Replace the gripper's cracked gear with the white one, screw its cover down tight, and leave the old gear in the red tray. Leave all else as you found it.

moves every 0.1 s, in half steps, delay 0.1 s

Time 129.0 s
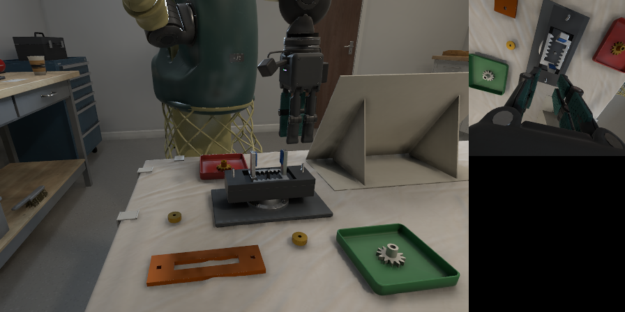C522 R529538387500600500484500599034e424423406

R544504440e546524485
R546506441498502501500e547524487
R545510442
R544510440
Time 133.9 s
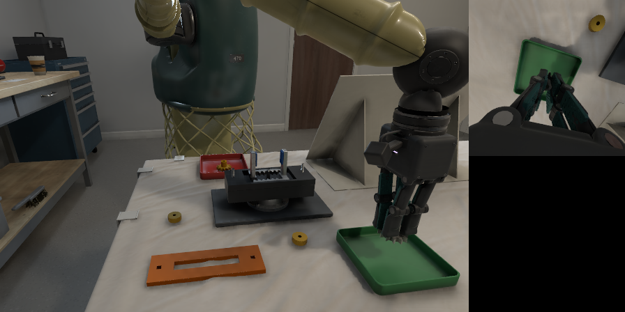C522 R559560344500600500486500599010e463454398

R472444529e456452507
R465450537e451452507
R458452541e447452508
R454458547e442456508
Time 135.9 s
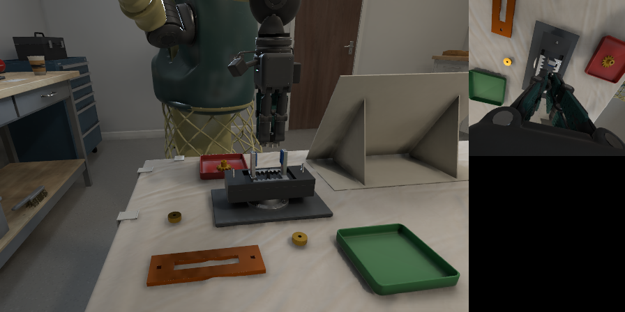C522 R515538387500600500486500599010e412424408

R501498502
R501502502
R500508503
R498518501
R498526501
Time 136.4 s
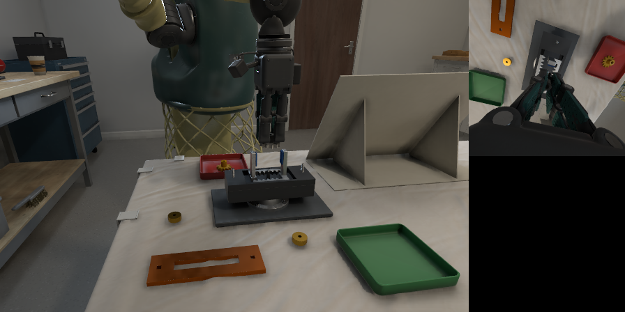C522 R515540387500600500487500599010e412424408

R500530500
R500530500
R500530500e503518490
R500530500
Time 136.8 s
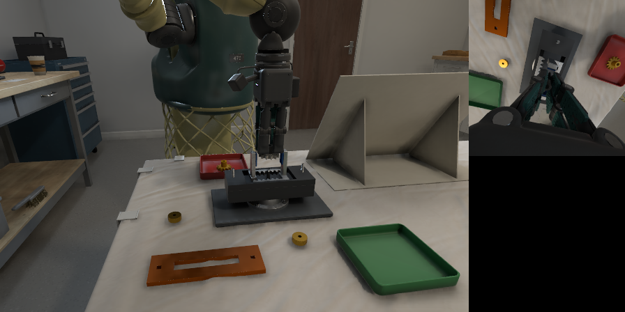C522 R515546387500600500486500599010e414427406

R500526500
R501518502
R501510502
R501504502
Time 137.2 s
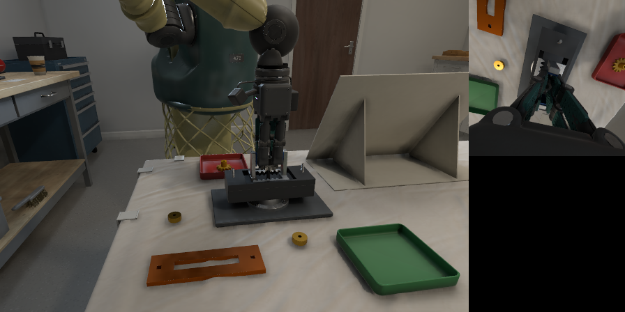C522 R515551387500600500486500599010e416429405

hold
hold
hold
R500502500
R500506500
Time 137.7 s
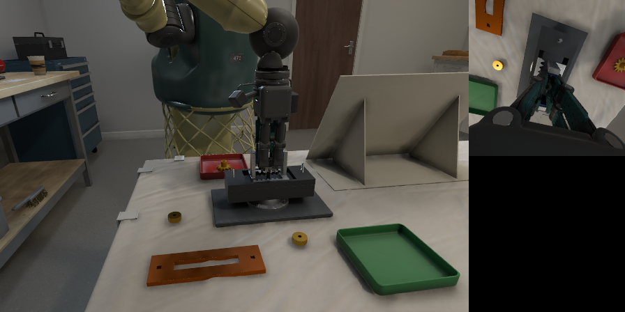C522 R515552387500600500486500599010e416429405

R500508500
R502508499
R500508500
R501508502
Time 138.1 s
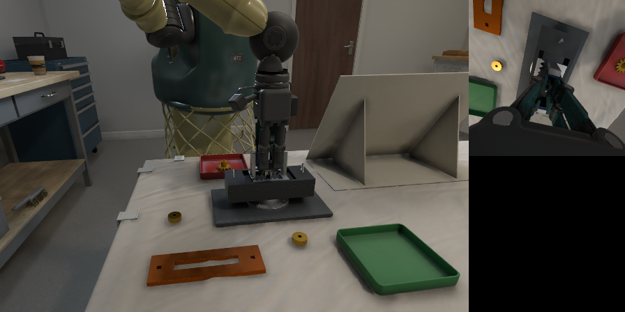C522 R515553387500600500486500599010e417430404

R501508502
R500508500
R500506500
R500504500
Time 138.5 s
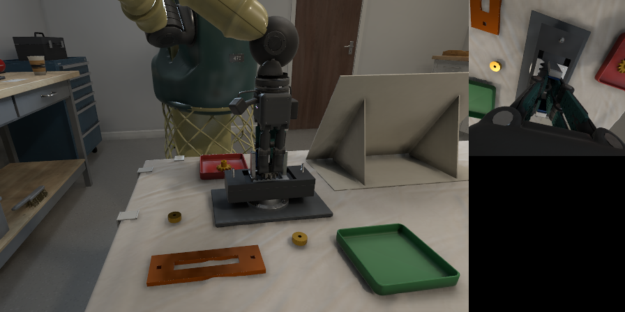C522 R515555387500600500487500599010e417430404

hold
R500502500
hold
hold
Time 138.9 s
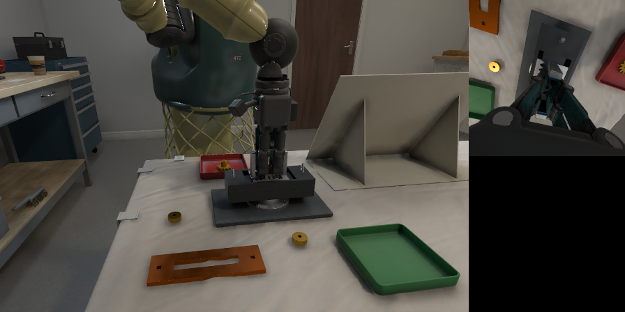C522 R515556387500600500487500599010e418431404

R500502500
R500504500
R500506500
R500506500
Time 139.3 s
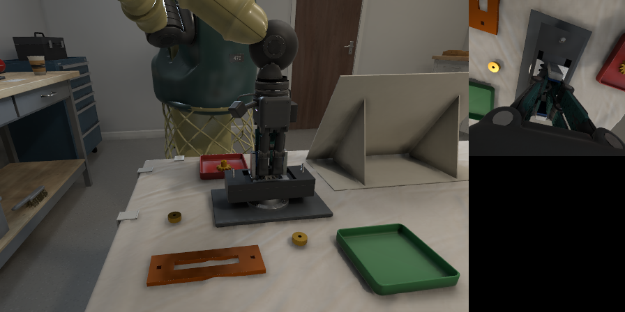C522 R515557387500600500486500599010e418431404

R500506500
hold
R500504500
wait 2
R500502500e496506498
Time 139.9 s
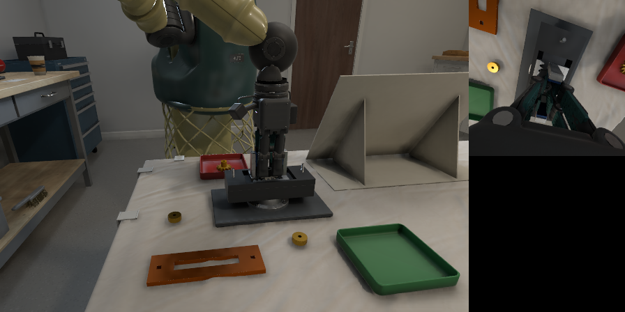C522 R515557387500600500486500599010e418431404

R500500500500500500522
hold
hold
hold
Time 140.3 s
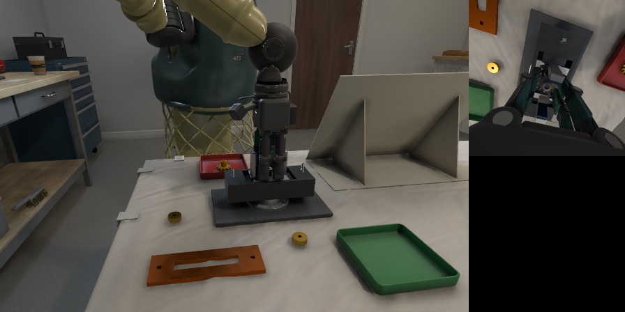C522 R515558387500600500486500599032e417432403

R501496502500500500506
R500490500
R500480500500500500513
R500466500
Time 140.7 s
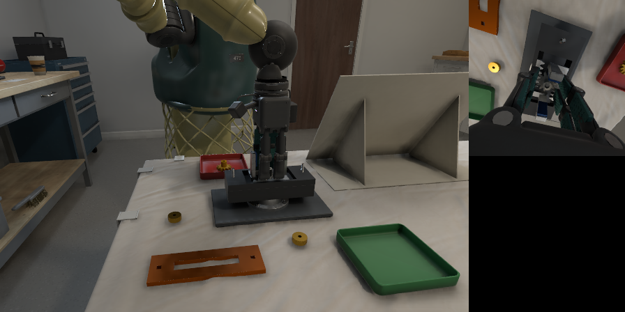C522 R515556387500600500486500599042e417431404

R501456502500500500516
R501452502e485484510
R503454500500500500509e485486510
R502466499e491488509
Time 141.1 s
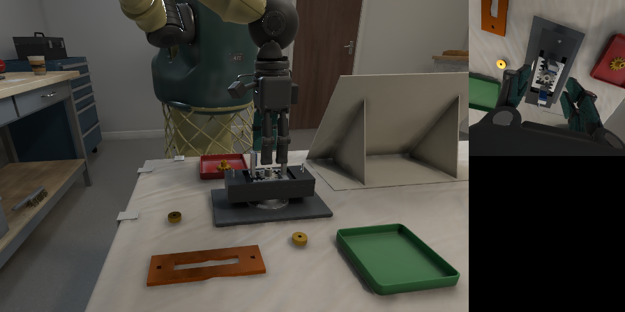C522 R515545387500600500486500599073e413427407

R500476500e495490506
R500486503e497494502
Re500498500
R500500500
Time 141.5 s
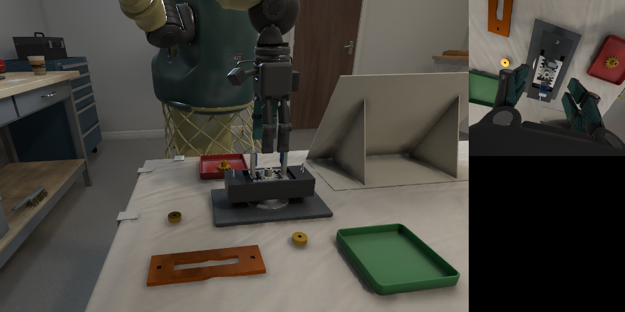C522 R515542387500600500486500599072e412425407

hold
hold
hold
R492500489
R481500472
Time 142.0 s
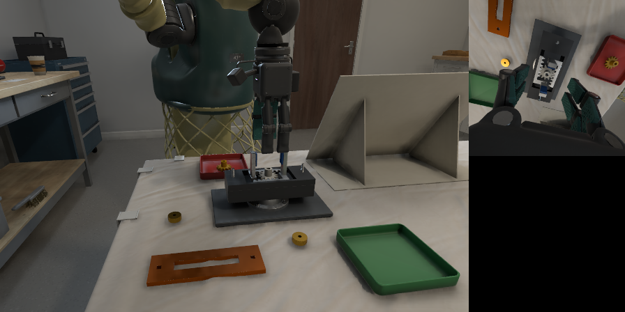C522 R515542387500600500486500599072e412425407

R468500454e471514501
R460500443e464518501
R459498438e468518500
R460498440e471516501
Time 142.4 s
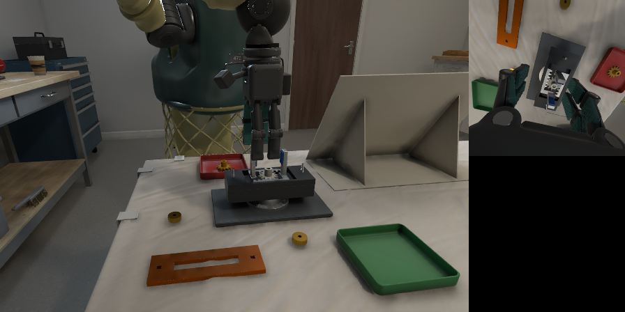C522 R507542376501600500486500599072e405429407

R463498440e476516500
R462500439e480516499
R462504441e482516498
R461510444e483520497
